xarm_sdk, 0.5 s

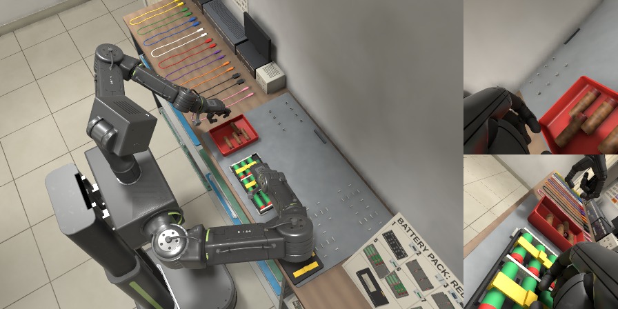R 434 3 40, 3 9 -100, 9 99 10, 7, tips 15 26 90, 15 53 91, 6 37 62, -9 34 55, -18 32 49. L 430 271 102, 10 -1 -99, -99 10 -10, 13, tips 14 -21 90, 14 -57 92, 5 -36 62, -9 -34 55, -18 -32 50. Base. Camera 103 -617 1370, 19 49 -85, 88 -47 -7
right.set_servo_cartesian([433.5, 3.2, 40.3, 174.5, 1.5, 174.7])
right.set_gripper_position(71)
right.move_thumb(14.6, 25.6, 89.9)
right.move_index(14.8, 53.0, 91.4)
right.move_middle(5.5, 36.7, 61.9)
right.move_ring(-8.6, 33.9, 54.9)
right.move_little(-17.9, 32.3, 49.1)
left.set_servo_cartesian([429.8, 271.3, 101.6, -174.0, -0.1, -95.5])
left.set_gripper_position(134)
left.move_thumb(14.1, -21.4, 90.1)
left.move_index(14.3, -57.2, 91.5)
left.move_middle(5.3, -36.2, 62.1)
left.move_ring(-8.6, -34.1, 55.3)
left.move_little(-18.2, -32.3, 50.3)
base.move(0.0, 0.0, 0.0)

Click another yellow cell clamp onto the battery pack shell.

right.set_servo_cartesian([429.9, 3.1, 36.0, 178.1, 0.2, 174.7])
right.set_gripper_position(1)
right.move_thumb(14.3, 30.7, 90.0)
right.move_index(15.3, 43.8, 91.5)
right.move_middle(5.5, 36.8, 62.1)
right.move_ring(-8.7, 33.8, 54.9)
right.move_little(-17.7, 32.3, 49.2)
left.set_servo_cartesian([429.9, 271.4, 101.5, -174.0, -0.2, -95.5])
left.set_gripper_position(131)
left.move_thumb(14.2, -21.6, 90.2)
left.move_index(14.4, -57.0, 91.5)
left.move_middle(5.3, -36.2, 61.8)
left.move_little(-17.9, -32.3, 50.5)
base.move(0.0, -0.1, 0.0)
